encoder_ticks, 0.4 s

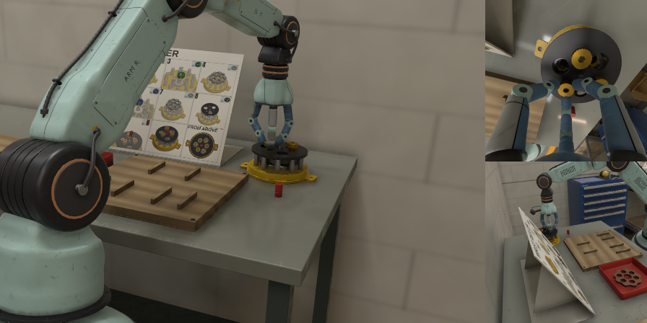R joints 37 30 70 7 71 84, 464 -338 88, 0 0 -100, -54 -84 0, 22, tips 0 -19 146, 16 10 146, -16 10 146. Torso joints 154. Base. Camera -703 -244 409, 95 -3 -31, -1 -100 6
2464,2387,2845,2126,2857,3007,22,0,-19,146,16,10,146,-16,10,146,154,0,0,2048

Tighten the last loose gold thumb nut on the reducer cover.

2462,2383,2849,2126,2853,3640,7,0,-11,142,5,3,140,-6,2,140,154,0,0,2048
